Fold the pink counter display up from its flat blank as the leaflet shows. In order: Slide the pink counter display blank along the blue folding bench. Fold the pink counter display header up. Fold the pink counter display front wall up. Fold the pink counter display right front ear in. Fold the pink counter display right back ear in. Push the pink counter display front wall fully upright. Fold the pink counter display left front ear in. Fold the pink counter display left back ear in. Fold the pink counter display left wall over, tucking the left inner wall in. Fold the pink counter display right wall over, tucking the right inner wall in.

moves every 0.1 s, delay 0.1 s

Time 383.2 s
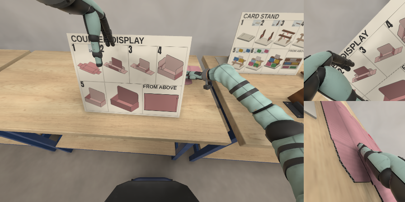C551 R548609373484597519436475573027t546587563i522622579m502631582e599580283 L468533316500600500501500400081t513510603i518411604m503410605e397507277 E500537

R466505501i503497501
R466504501m504489512
R466504501i501498503
R466504501i501498503m504488513
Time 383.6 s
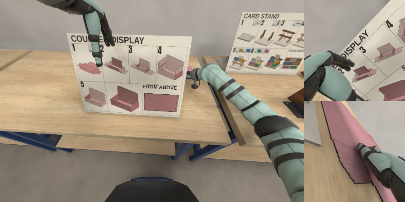C551 R534609374484597518436476573026t546587563i524621578m503632582e592581288 L468533316500600500501500400081t513510603i518411604m503410605e397507277 E500537

R473505500i501498503m505488513
R486505499i500498504m505486514
Ri500498504
Rm505486514
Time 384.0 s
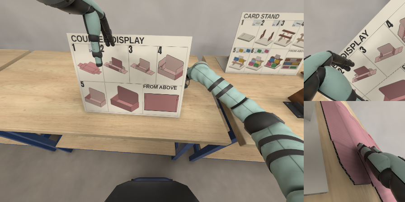C551 R525609374484597519436475572026t546587563i524621580m503631583e588581290 L468533316500600500501500400081t513510603i518411604m503410605e397507277 E500537

Ri500498502m505486513
R502495498i499497503 L495503498501504500500
R509476496 L488510493502512499500
R520466492i499499501m504488511 L482514489502517499500
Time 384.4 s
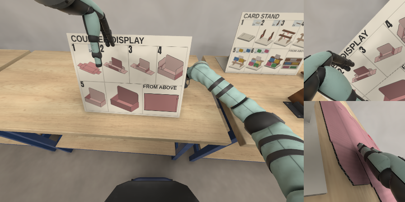C551 R526607374484597518435476572022t546587563i523619582m506626589e590578290 L467534315500600501496501400081t513510603i518411604m503410605e392511275 E500537

R533468488i499501499m500499501 L481514487502518499500
R543476485499499500500m497506495 L483514486502518499500
R548483485499498500500m496511490 L484515487502518499500
R549485485i500501499m497508492 L483516489501518499500
